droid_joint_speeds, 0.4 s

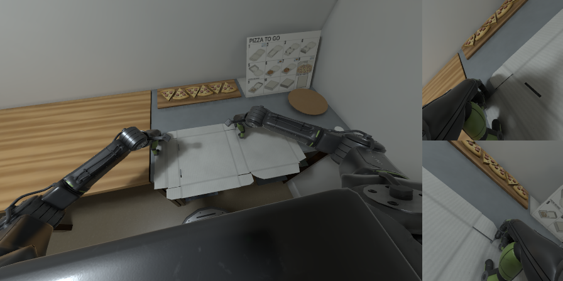R joints 41 49 -63 100 33 -62 53, 495 -237 819, -10 0 -100, 100 0 -10, 30, tips 16 16 107, 16 78 107, 6 44 75, -10 40 66, -22 39 60. L joints 36 38 -58 101 27 -69 47, 484 159 819, -10 1 -100, -99 13 10, 31, tips 16 -16 107, 16 -78 107, 6 -44 74, -10 -40 66, -21 -39 60. Torso joints 476. Base. Head -12 58. Camera 91 -14 1431, 52 -11 -85, -20 -98 0

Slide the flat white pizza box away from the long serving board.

[0.12, 0.03, -0.03, -0.01, 0.11, -0.02, -0.04, 0.69, 0.000, 0.000, 0.000, 0.000, 0.000, 0.000, 0.000, 0.000, 0.000, 0.000, 0.000, 0.000, 0.000, 0.000, 0.000, 0.10, 0.02, -0.02, 0.02, 0.09, -0.06, 0.00, 0.68, 0.000, 0.000, 0.000, 0.000, 0.000, 0.000, 0.000, 0.000, 0.000, 0.000, 0.000, 0.000, 0.000, 0.000, 0.000, -0.002, 0.000, 0.000, 0.000, 0.00, 0.00]
